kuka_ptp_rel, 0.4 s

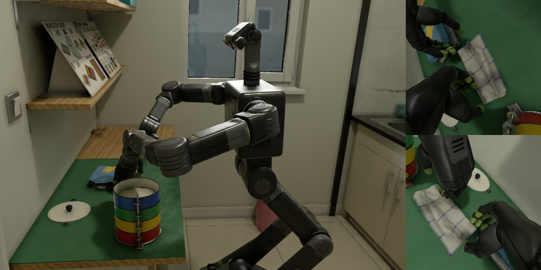R joints 87 40 -106 108 51 -48 66, 472 -83 73, -10 10 -99, 93 37 -6, 40, tips 15 20 124, 21 74 125, 4 75 125, -12 75 122, -27 77 109. L joints 80 26 -92 94 69 -68 -15, 485 65 76, 16 43 -89, -18 90 41, 38, tips 15 -20 125, 21 -74 126, 4 -74 125, -13 -74 122, -27 -77 109. Torso joints 280. Base. Camera 371 1274 700, -13 -94 -31, -99 13 3

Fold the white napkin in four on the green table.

R: PTP_REL {A1 2.75, A2 0.78, A3 -0.83, A4 0.47, A5 5.25, A6 2.82, A7 -9.73}
R: GRIP(60.0)
R: SET_thumb({thumb_x 0.0, thumb_y -5.7, thumb_z 0.0})
R: SET_index({index_x 0.0, index_y 5.6, index_z 0.0})
R: SET_middle({middle_x 0.0, middle_y 5.3, middle_z 0.0})
R: SET_ring({ring_x 0.0, ring_y 5.9, ring_z -1.0})
R: SET_little({little_x 0.0, little_y 5.9, little_z 0.1})
L: PTP_REL {A1 3.42, A2 3.72, A3 6.08, A4 4.70, A5 8.70, A6 -5.27, A7 5.18}
L: GRIP(49.9)
L: SET_thumb({thumb_x 0.0, thumb_y 2.0, thumb_z 0.0})
L: SET_index({index_x 0.0, index_y -2.3, index_z 0.0})
L: SET_middle({middle_x 0.0, middle_y -2.3, middle_z 0.0})
L: SET_ring({ring_x 0.0, ring_y -2.0, ring_z 0.0})
L: SET_little({little_x 0.0, little_y -1.5, little_z 0.0})
